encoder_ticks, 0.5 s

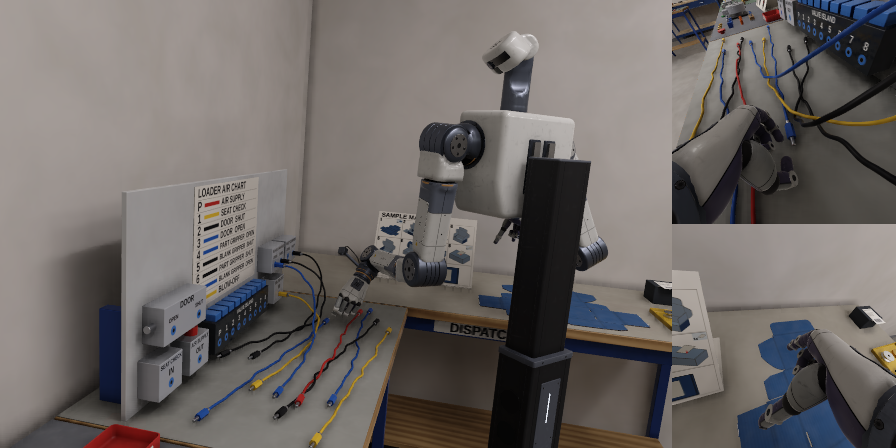R joints -16 23 18 130 -5 -93 83, 390 -460 228, 36 4 -93, 10 -99 0, 72, tips 15 -12 123, 15 105 124, 6 43 74, -10 40 66, -22 39 60. L joints 3 -1 -12 81 -40 -104 152, 415 288 20, 31 30 -90, 70 -72 0, 12, tips 17 -28 106, 17 -66 107, 6 -43 74, -10 -40 66, -21 -39 59. Torso joints 936. Base. Camera -927 1198 574, 82 -55 -16, -54 -84 7
1871,2310,2258,3524,1988,988,2993,72,15,-12,123,15,105,124,6,43,74,-10,40,66,-22,39,60,2086,2034,1909,2971,1591,861,3775,12,17,-28,106,17,-66,107,6,-43,74,-10,-40,66,-21,-39,59,936,0,0,2048

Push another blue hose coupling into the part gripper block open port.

1871,2311,2258,3524,1987,988,2993,72,15,-12,123,15,106,124,6,43,74,-10,40,66,-22,39,60,2148,2049,1948,2874,1632,907,3749,6,17,-31,105,18,-62,106,6,-44,74,-10,-40,66,-21,-39,59,936,0,0,2048
